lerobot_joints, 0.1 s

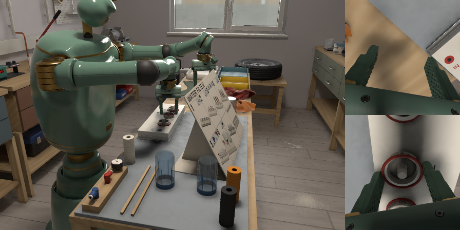R joints 104 -8 -98 86 -118 99 140, 403 119 75, 0 0 -100, -97 -25 0, 56. L joints 91 51 -64 95 137 -138 33, 531 307 164, 0 0 -100, -87 -49 0, 68. Torso joints 254. Base. Camera 708 -1091 539, -22 91 -36, 97 23 0
{"right_j1.pos": 103.6, "right_j2.pos": -8.3, "right_j3.pos": -97.6, "right_j4.pos": 86.3, "right_j5.pos": -117.6, "right_j6.pos": 98.8, "right_j7.pos": 139.7, "right_grip.pos": 51, "left_j1.pos": 91.0, "left_j2.pos": 50.9, "left_j3.pos": -64.4, "left_j4.pos": 94.8, "left_j5.pos": 137.2, "left_j6.pos": -138.0, "left_j7.pos": 33.3, "left_grip.pos": 61, "t1.pos": 254.3, "forward.pos": 0.0, "left.pos": 0.0, "turn_left.pos": 0.0}

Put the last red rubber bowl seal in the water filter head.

{"right_j1.pos": 102.4, "right_j2.pos": -8.5, "right_j3.pos": -98.5, "right_j4.pos": 86.0, "right_j5.pos": -118.5, "right_j6.pos": 97.8, "right_j7.pos": 140.3, "right_grip.pos": 46, "left_j1.pos": 91.0, "left_j2.pos": 50.9, "left_j3.pos": -64.3, "left_j4.pos": 94.6, "left_j5.pos": 137.3, "left_j6.pos": -138.1, "left_j7.pos": 33.1, "left_grip.pos": 61, "t1.pos": 253.8, "forward.pos": 0.0, "left.pos": -0.1, "turn_left.pos": 0.0}
